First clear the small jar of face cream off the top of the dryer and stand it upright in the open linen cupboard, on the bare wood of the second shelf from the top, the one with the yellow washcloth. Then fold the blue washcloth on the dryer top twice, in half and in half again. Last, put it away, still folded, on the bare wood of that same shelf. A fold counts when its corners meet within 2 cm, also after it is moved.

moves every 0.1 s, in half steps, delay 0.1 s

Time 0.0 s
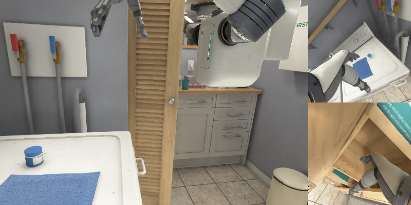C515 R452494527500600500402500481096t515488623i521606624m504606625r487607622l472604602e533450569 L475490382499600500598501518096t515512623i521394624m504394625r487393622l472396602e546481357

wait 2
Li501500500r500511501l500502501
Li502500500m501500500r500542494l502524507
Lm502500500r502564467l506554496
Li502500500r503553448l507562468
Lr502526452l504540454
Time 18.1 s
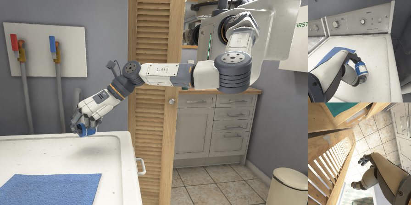C515 R497552538552534421487594532066t515507625i524587625m506587625r490540566l479539560e534478577 L447558390467590529574506567039t515481624i524428625m507427625r490457556l478458551e544511365

R545526490495522468500 L511498539509520511500
R545524488493522468500 L513496539509520509500
R545524488493522468500 L515498541509520509500
R545522488496520470500 L517500543509520509500
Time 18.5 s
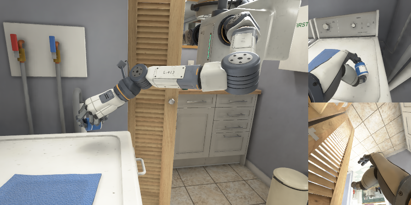C515 R505556535545520413512595528066t515507625i524587625m506587625r490540567l479539560e535481577 L449557399466586538582508557039t515481624i524428625m507427625r490457556l478458551e547511364

R543522489496520470500 L519500541509520509500
R545522486495522468500 L521500542509522509500
R545520486497520468500 L524500544509522509500
R543518487497520468500 L526500544511520509500
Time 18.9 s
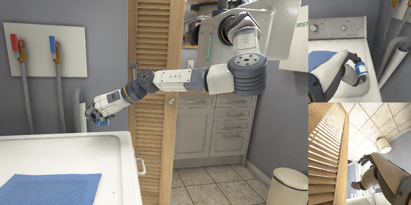C515 R514560532534508406538590521066t515507625i524587625m506587625r490540567l479539560e536484577 L453557408466580549589511543039t515481624i524428625m507427625r490457556l478458551e551512363

R543518487495520468500 L527500542511520507500
R543518485495520468500 L527500542511520507500
R543516485497520468500 L528500544511520509500
R543514485497520468500 L530502544511520509500
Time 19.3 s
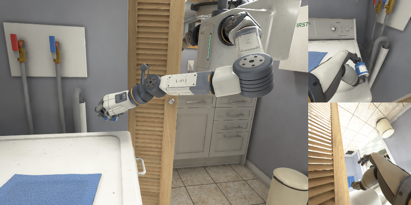C515 R523564529520498402561578511066t515507625i524587625m506587625r490540567l479539560e538489577 L459557418470574560594514530039t515481624i524428625m507427625r490457556l478458551e554512362

R541514485497520468500 L532500544511520507500
R541514483497520468500 L534500543511520507500
R541514481497520468500 L536502543511520507500
R539514481497520466500 L537502541511520507500
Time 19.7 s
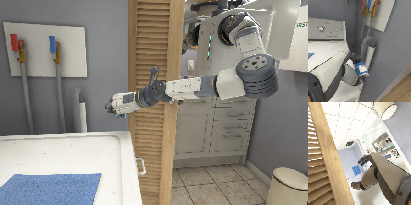C515 R531567525503493400579561498066t515507625i524587625m506587625r490540567l479539560e541493577 L467557428475567570597518517039t515481624i524428625m507427625r490457556l478458551e556513362

R539512481497518468500 L537504539513520507500
R539510481497518468500 L539506541513520507500
R536510479495520468500 L539506539513518507500
R536512477495520466500 L543508539513520507500
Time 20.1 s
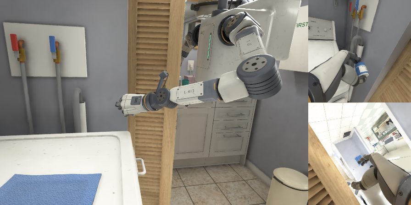C515 R540570521485492402591537483066t515507625i524587625m506587625r490540567l479539560e547499576 L476557439484559579597523503039t515481624i524428625m507427625r490457556l478458551e558513362

R534512477497518466500 L545512539513520507500
R532510477497518468500 L547516536513520507500
R532508475497520468500 L549522536512520505500
R532510473497520468500 L551522532512518503500
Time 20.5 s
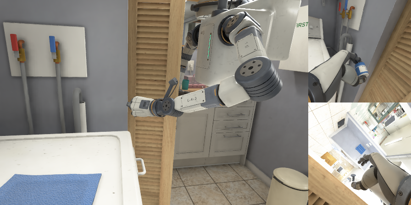C515 R546572516469495405594512468066t515507625i524587625m506587625r490540567l479539560e551504575 L487561447493550586596528491039t515481624i524428625m507427625r490457556l478458551e557515363

R530510474497518466500 L553526530510518503500e507520511
R528510474495518466500 L552530528510516503500e507522513
R526508472495518468500 L552534526510516501500t504468491e501520514
R526508470497518468500 L552536524508516501500
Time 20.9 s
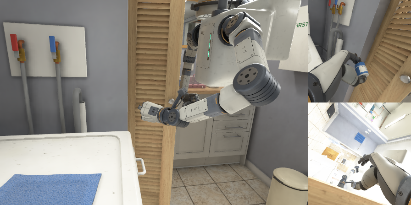C515 R552575510455502411589488455066t515507625i524587625m506587625r490540567l479539560e557509572 L499567454504543590593531481039t515481624i524428625m507427625r490457556l478458551e558519366

R524510470497518466500 L552538522508514499500
R524510470495518466500 L552538520506514500500
R522510470495518466500 L552538518506512500500
R522510468495518466500 L554538518506512498500
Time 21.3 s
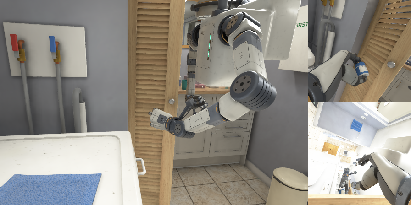C515 R556577505447511416578468446066t515507625i524587625m506587625r490540567l479539560e561512570 L509574458512539591591533474039t516482625i524428625m507427625r490457556l478458551e559523369

R519510466495518468500 L555540516504512496500
R517510467495518468500 L555538514504512498500
R517510467493518466500 L553536512504512498500
R517510467493518466500 L555536512504512498500
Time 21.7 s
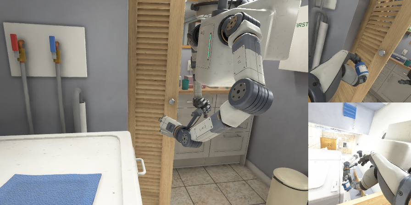C515 R561580497439524424556446438066t515507625i524587625m506587625r490540567l479539560e569517566 L523583461522535591589532466039t516482625i524428625m507427625r490457556l478458551e560528374

R515510465495518466500 L557536511504510496500
R513510467495518466500 L557534511504510496500
R515510465493518466500 L559532511504512498500
R515512465493516466500 L559532511504512498500
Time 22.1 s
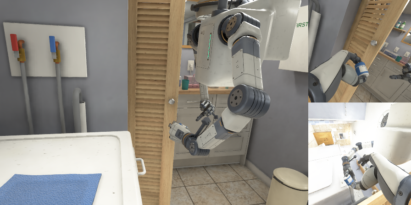C515 R563583491437535431535433435066t515507625i524587625m506587625r490540567l479539560e574519562 L534590464529532590587531461039t516482625i524428625m507427625r490457556l478458551e561532377

R515512467493516466500 L559530509504512496500
R516512469493516466500 L559524509506512496500
R516512471493516468500 L559522509506512498500
R514510473496514472500 L553518508506512500500
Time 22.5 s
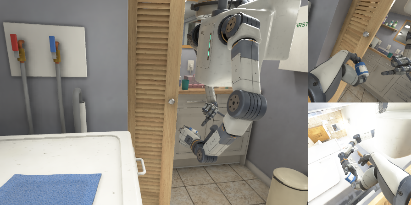C515 R567586484439547436508424436066t515507625i524587625m506587625r490540567l479539560e579521557 L548596466538527588584530455039t516482625i524428625m507427625r490457556l478458551e563536382

R510508479496510478500 L543514507504510500500
R507506487497508486500 L526508504502506500500
R504504494499504492500 L514504503
L506502502
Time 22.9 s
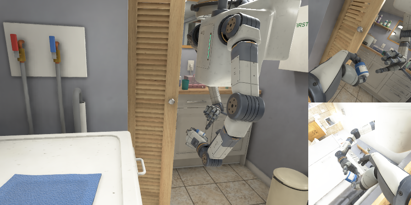C515 R569588480442554439492422438066t515507625i524587625m506587625r490540567l479539560e583523553 L556598467543525587581531451039t516482625i524428625m507427625r490457556l478458551e565539386

hold
R500500500500500500500
hold
R498502498t500503500i500498500m500498500r500500499l500500499
R494506494t500511500i500494500m500494500r500500498l500500498
R487512489t500505500i500497500m500497500r500500499l500500499
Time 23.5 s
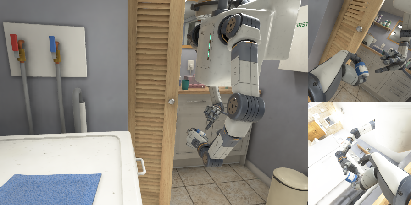C515 R569588479442555439492422438065t515507625i524587625m506587625r490540566l479539560e583523553 L556598467543525587581531451039t516482625i524428625m507427625r490457556l478458551e565539386

R481518483t501513499i500493500m500493499r500501498l501500498
R474522480t500495500i500502500m500502500r500500501l501500501
R472524478
R476522478 Lt502468490
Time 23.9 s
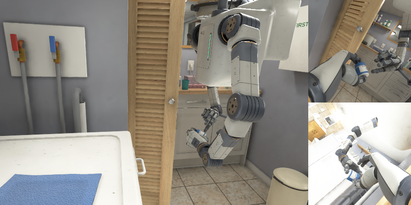C515 R565592476442554439492422438049t516517624i524581625m506581625r490540565l479539558e582526551 L556598467543525587581531451039t516482625i524428625m507427625r490457556l478458551e565539386

R478520478
R482518481
R485514483
R489510487
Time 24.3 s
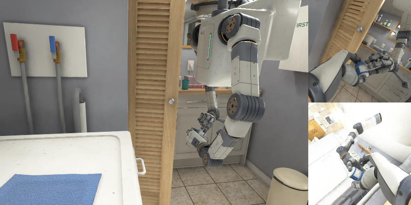C515 R560596471442554439492422438061t515509625i524585625m506585625r490540566l479539560e580530547 L556598467543525587581531451039t516481624i524428625m507427625r490457556l478458551e565539386

R491508491
hold
R500502498
R500500500
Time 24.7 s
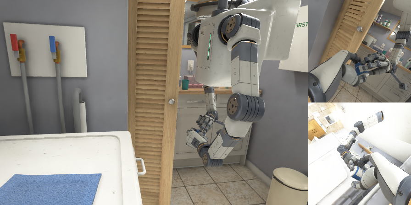C515 R558598469442554439492422438061t515509625i524585625m506585625r490540566l479539560e580532545 L556598467543525587581531451039t516481624i524428625m507427625r490457556l478458551e565539386

hold
hold
Rt500504500i500495500m500495500
hold
Rt500504500i500495500m500495500
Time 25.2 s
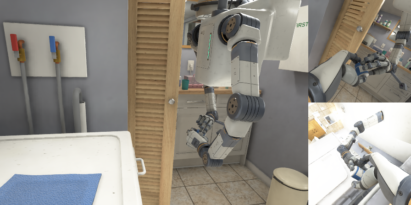C515 R558598469442554439492422438058t515510625i524583625m506583625r490540566l479539560e580532545 L556598467543525587581531451039t516481624i524428625m507427625r490457556l478458551e565539386

Rt500504500i500495500m500495500
Ri500495500m500495500
Rt500504500i500495500m500495500
Rt500504500i500495500m500495500
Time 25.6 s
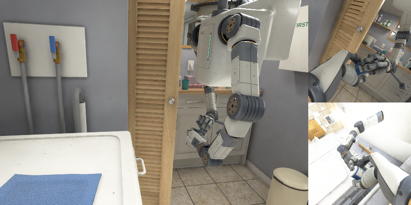C515 R558598469442554439492422438046t515515625i524576625m506576625r490540566l479539560e580532545 L556598467543525587581531451039t516481624i524428625m507427625r490457556l478458551e565539386

Rt500504500i500495500m500495500
Rt500505500i500495500m500495500
Rt500505500i500495500m500495500
Rt500500499i500495500m500495500
